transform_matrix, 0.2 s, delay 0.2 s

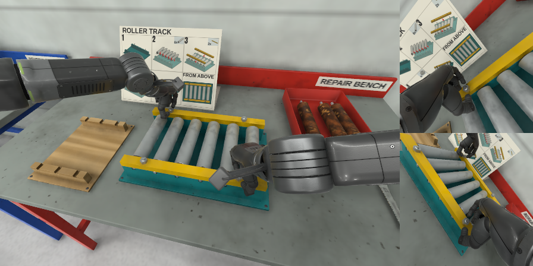R 414 -16 67, 0 0 -100, 91 41 -1, 17, tips 17 24 106, 17 70 107, 6 43 74, -10 40 66, -21 39 60. L 638 234 66, -1 0 -100, -99 11 0, 17, tips 17 -24 106, 17 -69 108, 6 -43 74, -10 -41 66, -21 -39 60. Base. Camera 157 19 468, 69 16 -70, 20 -98 -3
right matrix: -0.415 0.910 -0.003 0.414 0.910 0.415 -0.005 -0.016 -0.003 -0.005 -1.000 0.067; gripper: 0.017; thumb: 0.017 0.024 0.106; index: 0.017 0.070 0.107; middle: 0.006 0.043 0.074; ring: -0.010 0.040 0.066; little: -0.021 0.039 0.060
left matrix: -0.108 -0.994 -0.005 0.638 -0.994 0.108 -0.002 0.234 0.002 0.005 -1.000 0.066; gripper: 0.017; thumb: 0.017 -0.024 0.106; index: 0.017 -0.069 0.108; middle: 0.006 -0.043 0.074; ring: -0.010 -0.041 0.066; little: -0.021 -0.039 0.060
base: 0.000 0.000 0.000

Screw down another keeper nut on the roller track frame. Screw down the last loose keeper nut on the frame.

right matrix: -0.876 0.483 -0.004 0.415 0.483 0.876 0.002 -0.017 0.004 0.000 -1.000 0.067; gripper: 0.018; thumb: 0.017 0.023 0.106; ring: -0.010 0.040 0.065
left matrix: 0.510 -0.860 -0.003 0.637 -0.860 -0.510 -0.006 0.233 0.004 0.005 -1.000 0.067; thumb: 0.017 -0.025 0.107; little: -0.021 -0.039 0.059
